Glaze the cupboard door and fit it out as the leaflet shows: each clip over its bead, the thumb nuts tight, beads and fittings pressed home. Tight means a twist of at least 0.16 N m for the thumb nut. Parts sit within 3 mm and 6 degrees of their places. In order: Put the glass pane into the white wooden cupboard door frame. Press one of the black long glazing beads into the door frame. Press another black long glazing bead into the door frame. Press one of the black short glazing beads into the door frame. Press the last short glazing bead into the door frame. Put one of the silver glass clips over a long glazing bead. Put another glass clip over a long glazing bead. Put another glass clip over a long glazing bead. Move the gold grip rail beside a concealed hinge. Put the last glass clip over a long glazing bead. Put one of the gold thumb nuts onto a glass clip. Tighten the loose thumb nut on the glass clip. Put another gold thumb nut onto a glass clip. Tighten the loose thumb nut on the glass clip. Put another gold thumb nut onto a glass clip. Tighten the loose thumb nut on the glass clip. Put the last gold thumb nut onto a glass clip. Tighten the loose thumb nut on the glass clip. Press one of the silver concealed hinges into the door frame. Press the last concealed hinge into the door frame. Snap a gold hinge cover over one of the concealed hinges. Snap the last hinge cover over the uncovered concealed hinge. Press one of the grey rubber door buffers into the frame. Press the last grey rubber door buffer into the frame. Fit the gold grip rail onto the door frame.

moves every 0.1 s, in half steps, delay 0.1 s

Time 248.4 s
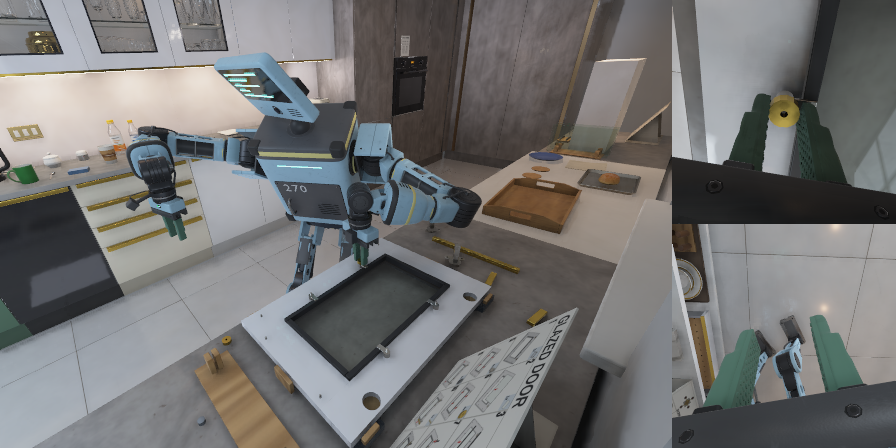C527 R370614459500600500416500554040e335553528 L513637447501600501559501419022e587598455

L500500500500528500500
L500500500500530500500
L500500500500532500500
L500500500500532500500
L500500500500530500500
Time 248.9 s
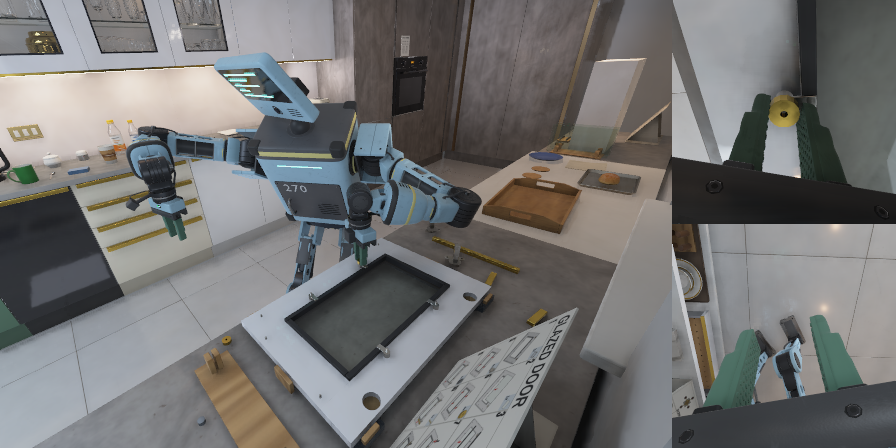C527 R370614459500600500416500554040e335553528 L513637447501600501538501407022e587598455

L500500500500530500500
L500500500500532500500
L500500500500532500500
L500500500500530500500
L500500500500530500500
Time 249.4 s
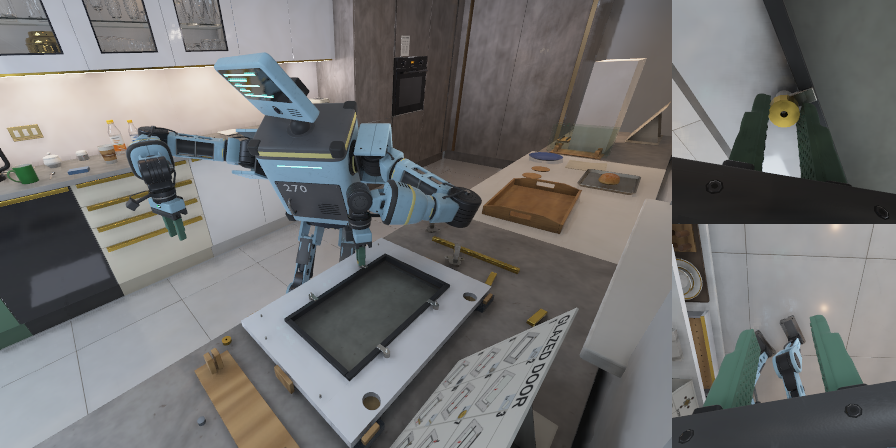C527 R370614459500600500416500554040e335553528 L513637447501600501509501400022e587597455

L500500500500530502500
L500500500500530502500
L500500500500530500500
L500500500500532500500
L500500500500532500500
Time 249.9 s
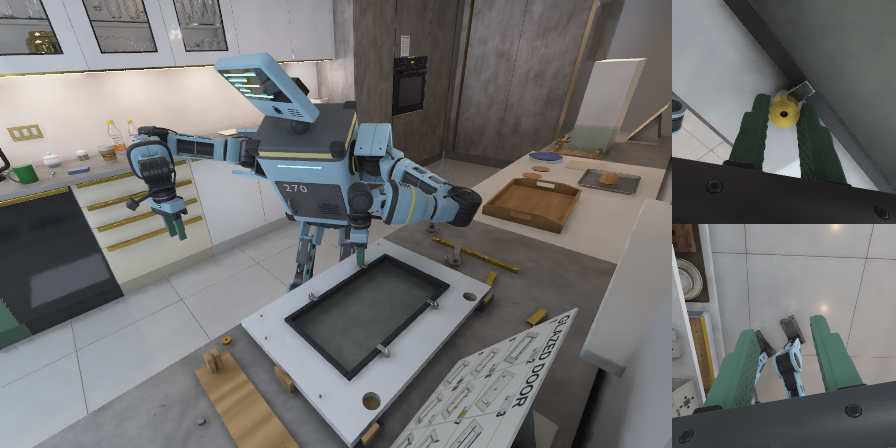C527 R370614459500600500416500554040e335553528 L513637447501600501481501402022e587597455

L500500500500530500500
L500500500500524500500
hold
hold
hold
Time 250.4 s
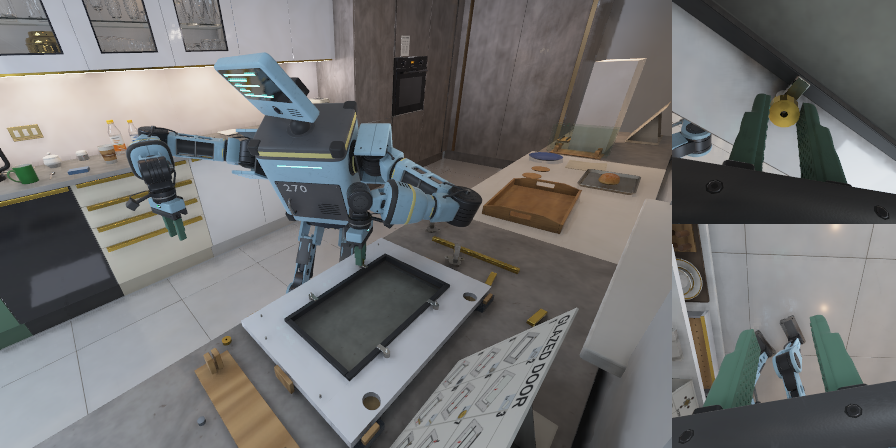C527 R370614459500600500416500554040e335553528 L513637447501600500459501409022e588597455

L500500500500516500500
L500500500500546500500
L500500500500568500500
L500500500500574500500
L500500500500576500500
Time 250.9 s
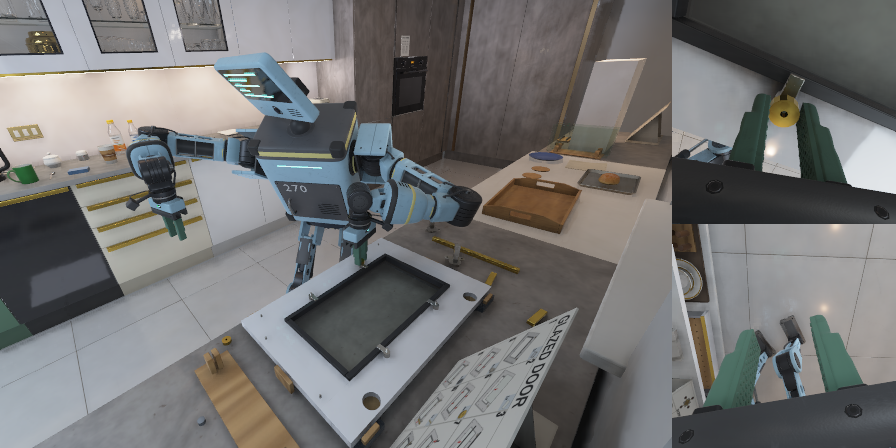C527 R370614459500600500416500554040e335553528 L513637447501600500435501424022e588597455

L500500500500576500500
L500500500500574500500
L500500500500574502500
L500500500500574502500
L500502500500576500500
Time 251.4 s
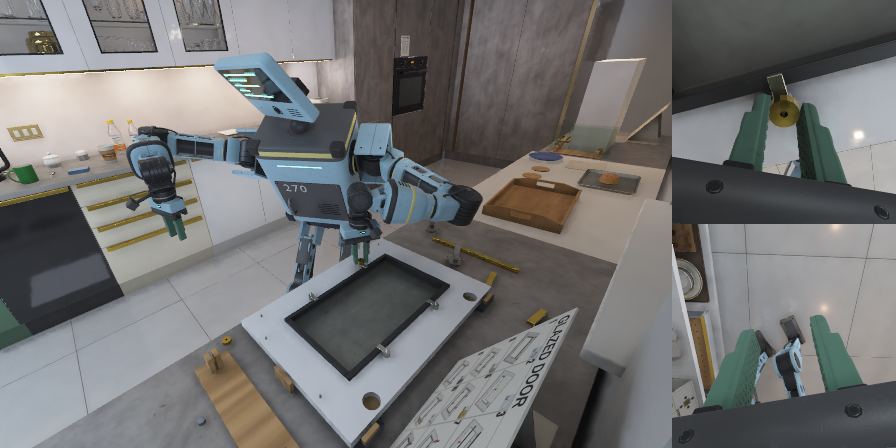C527 R370614459500600500416500554040e335553528 L513637447500600500401500484022e588596455

L500502500500576500500
L500500500500574500500
L500500500500574500500
L500500500500574500500
L500500500500574500500
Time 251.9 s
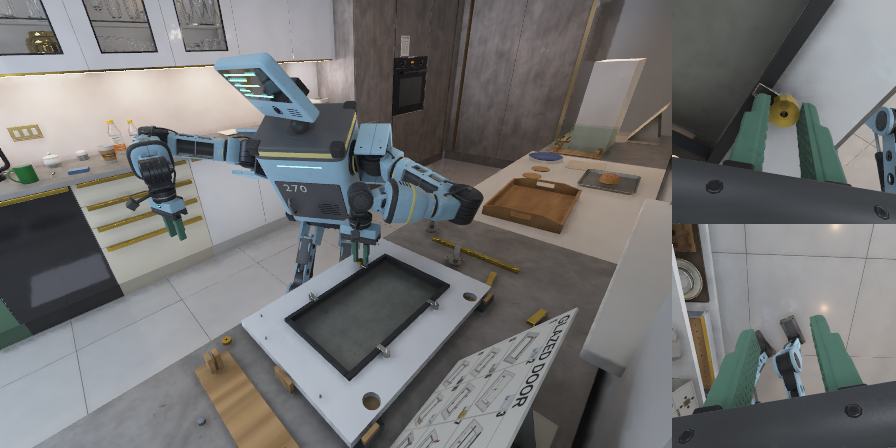C527 R370614459500600500416500554040e335553528 L513637447500600500414500551022e588595455

L500500500500558500500
L500500500500528502500
hold
L500500500500500500500
hold
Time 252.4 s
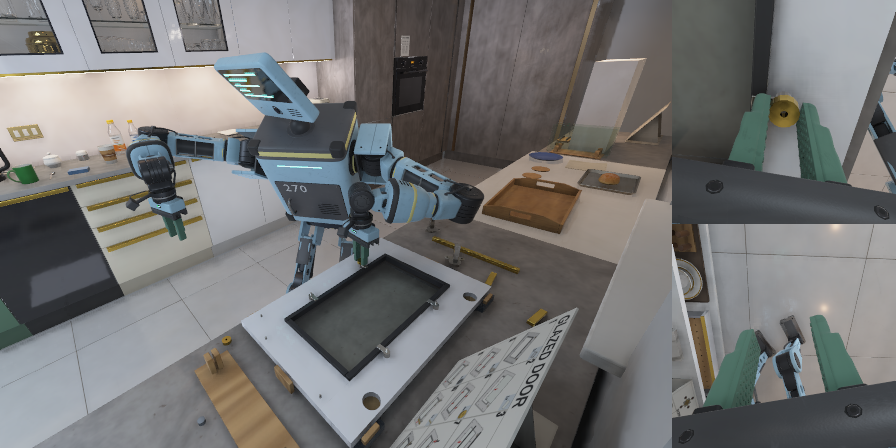C527 R370614459500600500416500554040e335553528 L513637447499600500441500581022e589595455

hold
L500500500500500500513
hold
hold
hold
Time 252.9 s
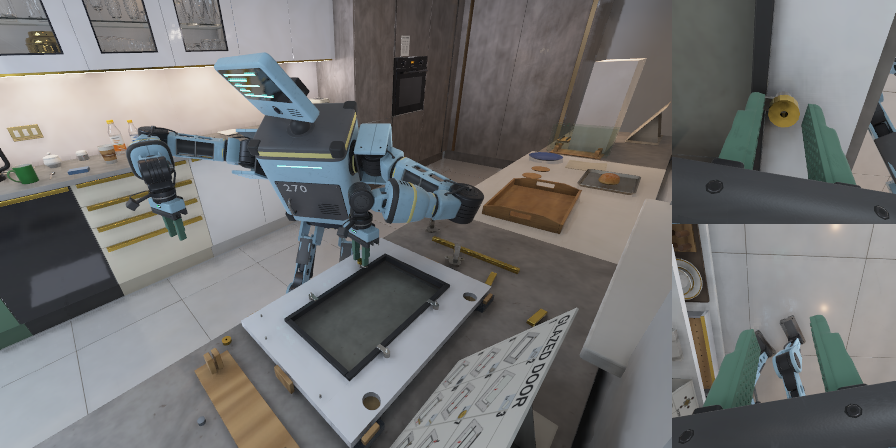C527 R370614459500600500416500554040e335553528 L513637447499600500441500581035e589595455

hold
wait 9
L500500500500486500500
L500500500500462500500
L500500500500444500500
L500500500500438500500
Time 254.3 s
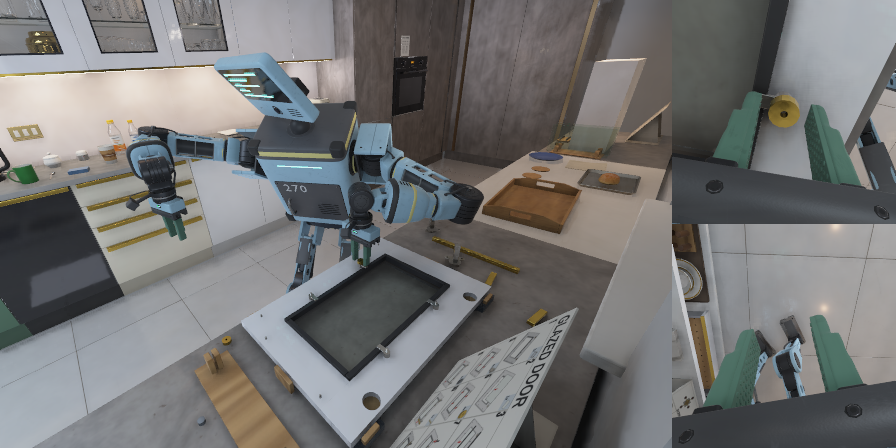C527 R370614459500600500416500554040e335553528 L513637447499600500427500569035e589595455

L500500500500438500500
L500500500500438500500
L500500500500438500500
L500500500500436500500
L500500500500438500500
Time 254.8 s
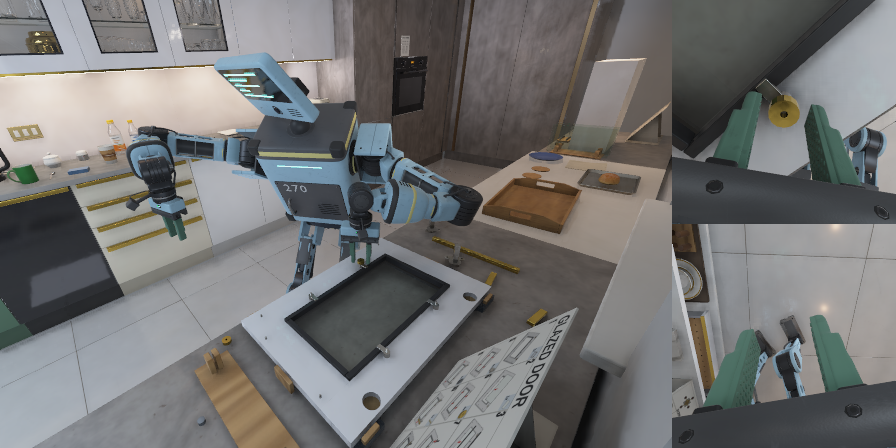C527 R370614459500600500416500554040e335553528 L513637447500600499402500517035e588596455

L500500500500438500500
L500500500500438500500
L500500500502438500500
L500500500502438500500
L500500500500438500500
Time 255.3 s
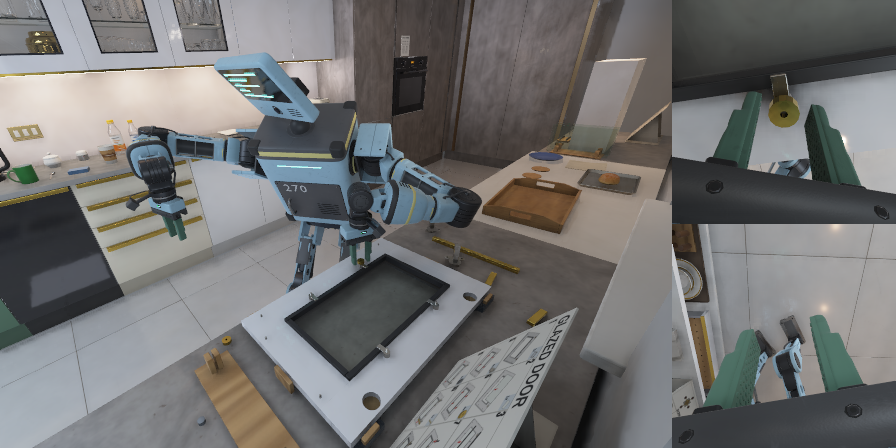C527 R370614459500600500416500554040e335553528 L513637447500600500408500460035e588598455

L500500500500438500500
L500500500500438500500
L500500500500438500500
L500500500500438500500
L500500500500438498500
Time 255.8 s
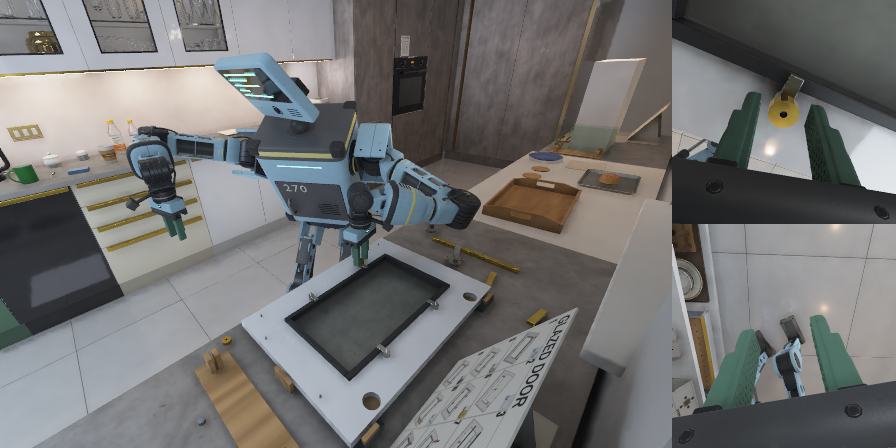C527 R370614459500600500416500554040e335553528 L513637447500600500445500416035e587599456

L500500500500438498500
L500500500500438500500
L502500502500438500500
L502500502500438500500
L500500500500438500500
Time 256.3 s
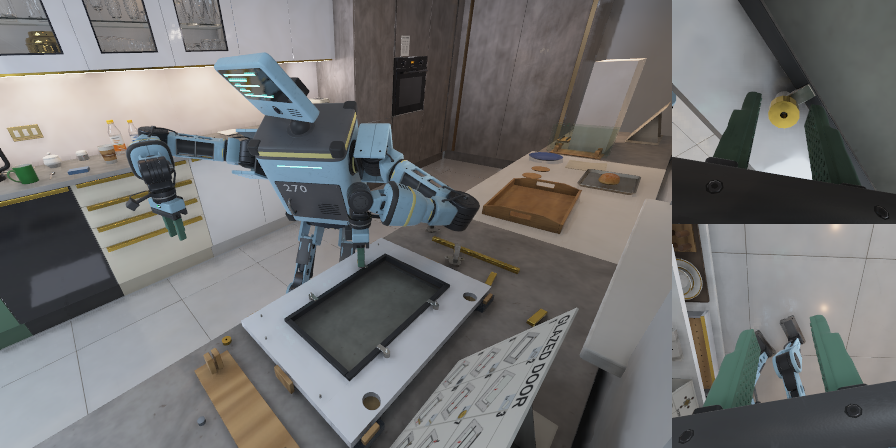C527 R370614459500600500416500554040e335553528 L513637447501600501500501400035e587601456

L498500500500438500500
L498500500500438500500
L500500500500438500500
L500500500500452500500
L500500500500476500500
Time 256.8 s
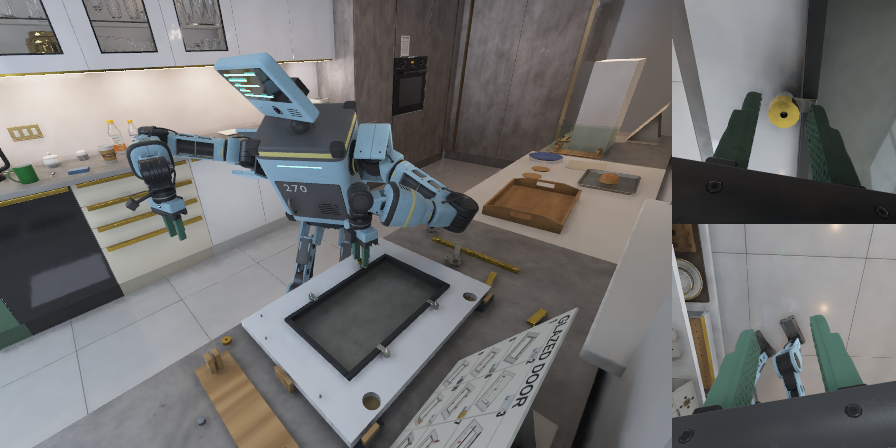C527 R370614459500600500416500554040e335553528 L513637447500600501554501416035e586602456

hold
hold
hold
L498500500
hold
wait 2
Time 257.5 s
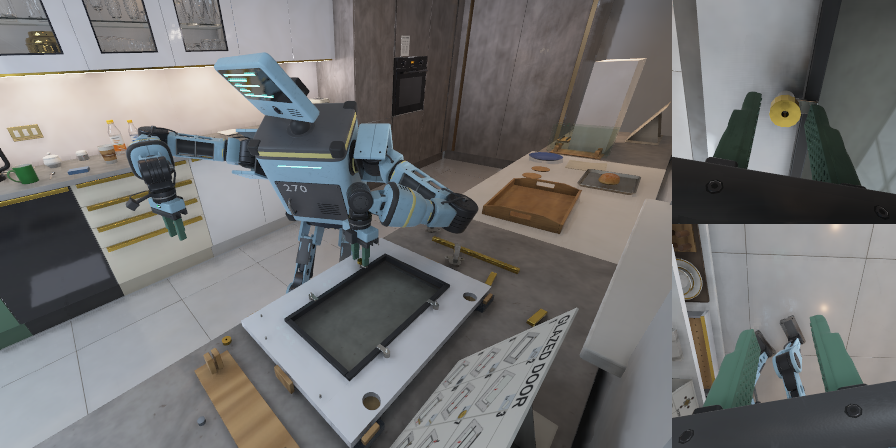C527 R370614459500600500416500554040e335553528 L513637447500600501559501419035e586603456

L500500500500500500497
hold
L500500500500500500497
hold
L500500500500500500497
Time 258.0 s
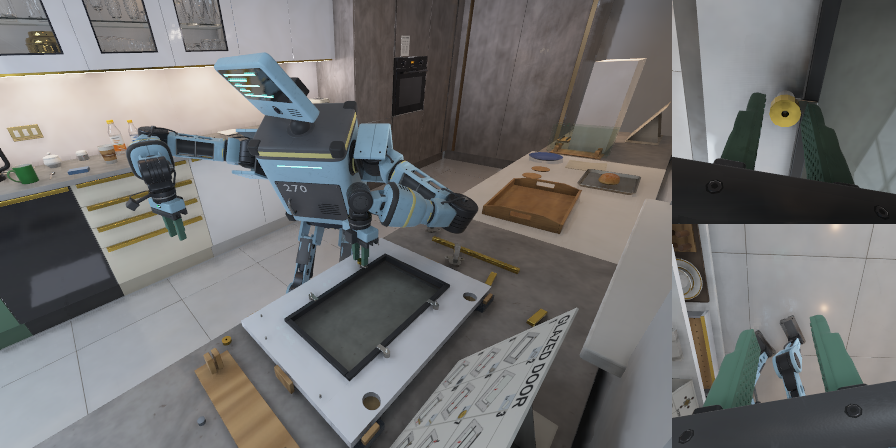C527 R370614459500600500416500554040e335553528 L513637447500600501559501419029e586603456

hold
L500500500500500500497
hold
L500500500500500500497
hold
L500500500500500500497
hold
L500500500500500500497
hold
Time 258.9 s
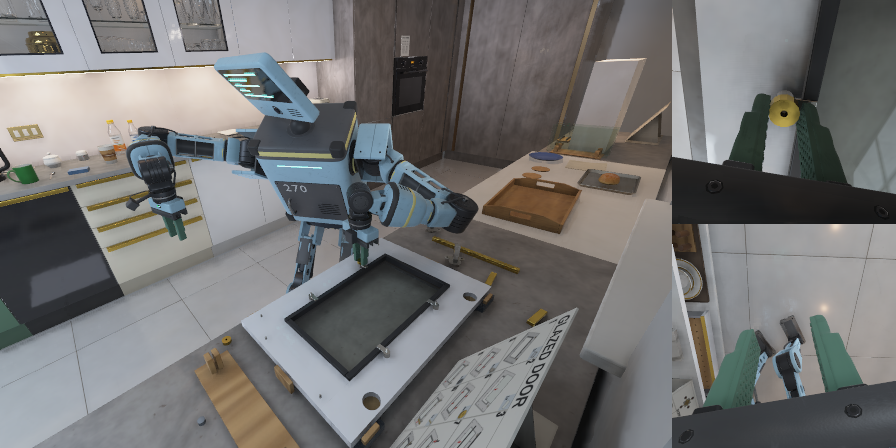C527 R370614459500600500416500554040e335553528 L513637447500600501559501419022e586603456

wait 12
L500500502500518500500
L500500502500550500500
L500500502500572500500
L500500500500580500500
L500500500500582500500
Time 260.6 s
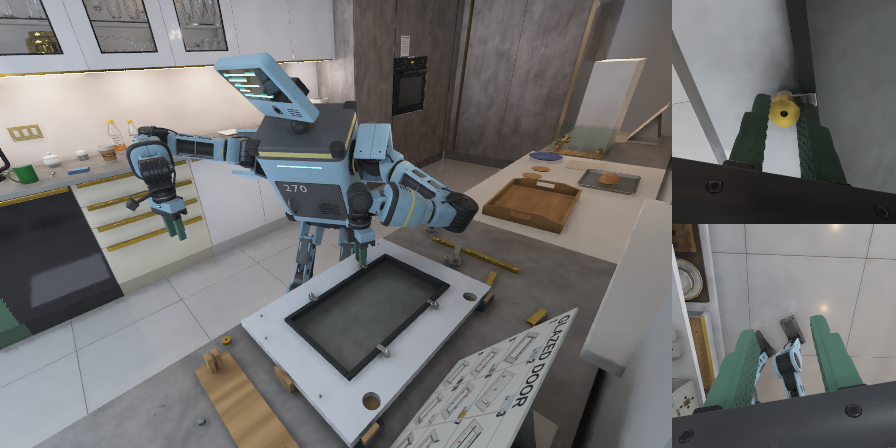C527 R370614459500600500416500554040e335553528 L513637447501600501524500403022e586602456

L500500500500580500500
L500500500500580500500
L500500500500580500500
L500500500500580500500
L500500500500580500500
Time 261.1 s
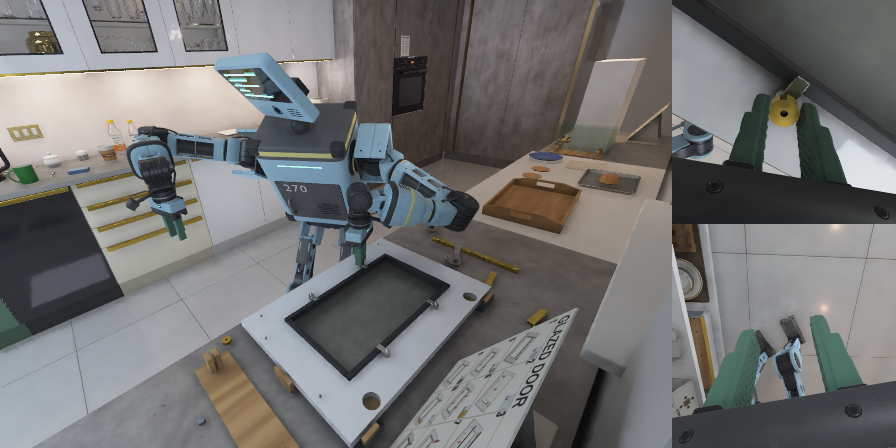C527 R370614459500600500416500554040e335553528 L513637447501600500451500413022e586601456

L500500500500580500500
L500500500500580502500
L500500500500580502500
L500500500500580500500
L500500500500580500500
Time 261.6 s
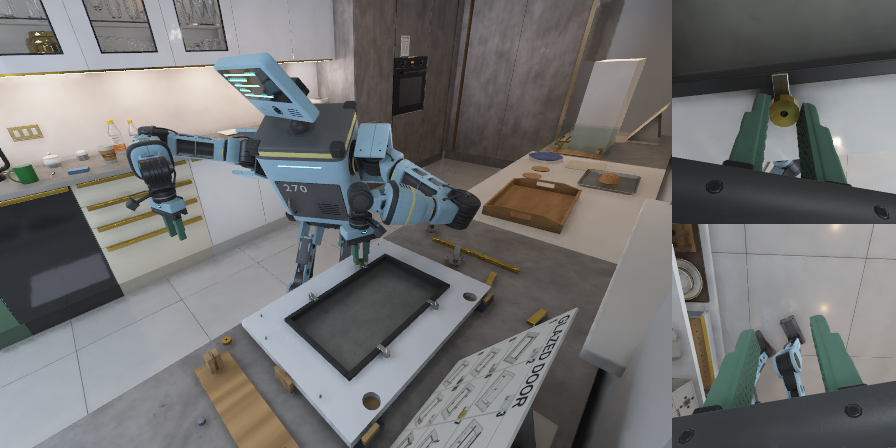C527 R370613459500600500416500554040e335553528 L513637447500600500405500469022e587600456

L500500500500580500500
L500500500500580500500
L500500500500580500500
L500500500500580500500
L500500500500582500500
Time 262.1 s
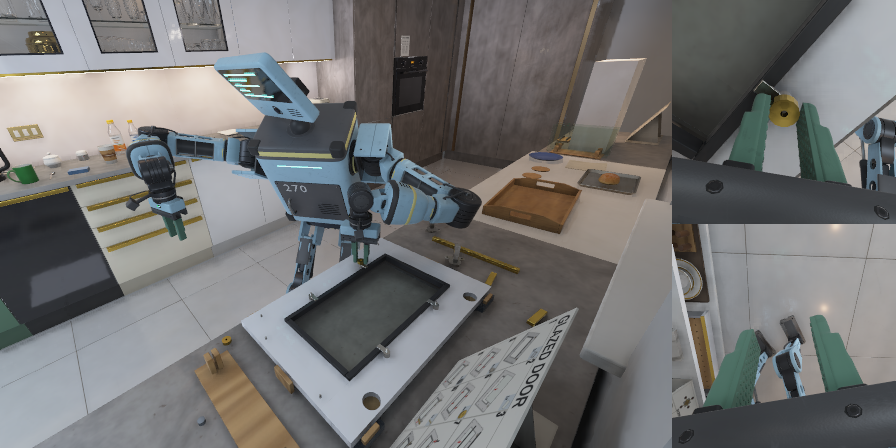C527 R370614459500600500416500554040e335553528 L513637447500600500409500542022e588599456

L500500500500580500500
L500500500500562500500
L500500500500530500500
hold
hold
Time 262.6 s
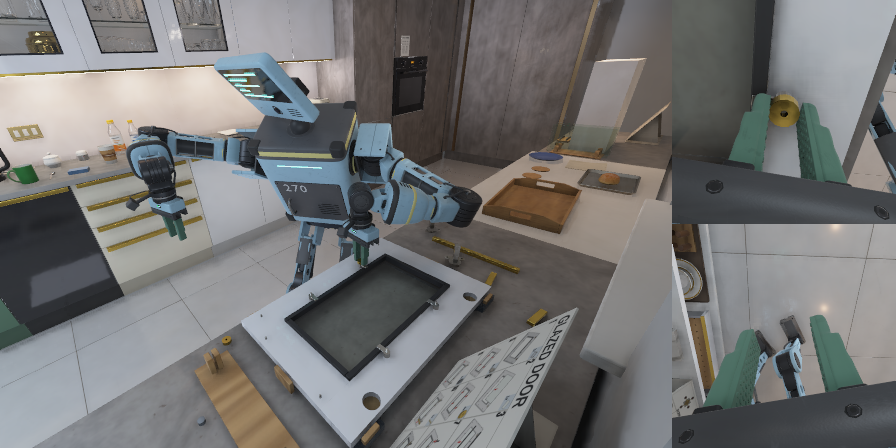C527 R370614459500600500416500554040e335553528 L513637447500600500441500581022e588598456

L500500500500500500513
hold
hold
hold
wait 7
L500500500500486500500
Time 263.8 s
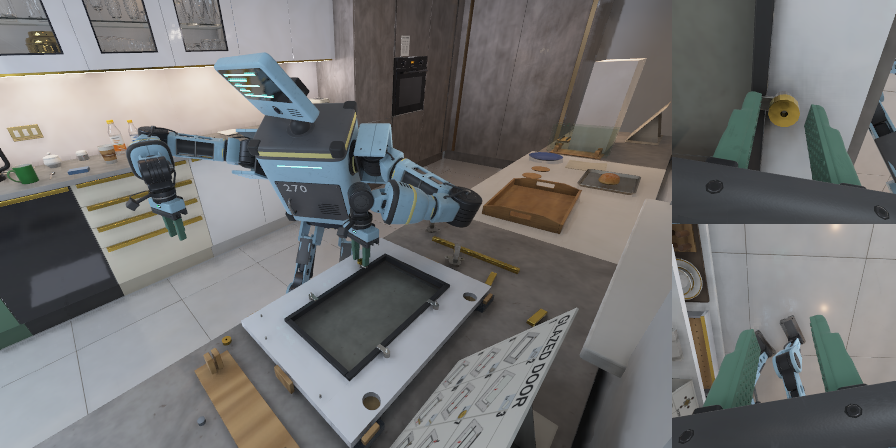C527 R370614459500600500416500554040e335553528 L513637447500600500441500581035e588598456

L500500500500462500500
L500500500500444500500
L500500500500438500500
L500500500500438500500
L498500500500438500500
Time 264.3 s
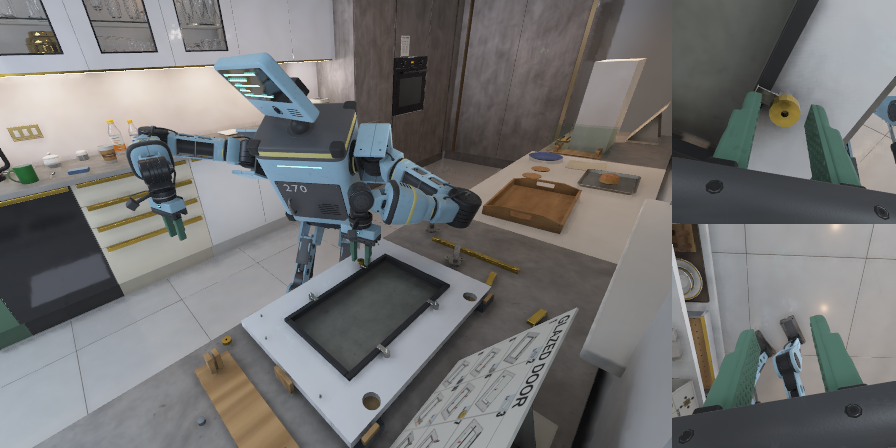C527 R370614459500600500416500554040e335553528 L513637447500600500413500550035e588599456

L498500500500438500500
L500500498500438500500
L502500498500438500500
L500500500500438500500
L500500502500438500500
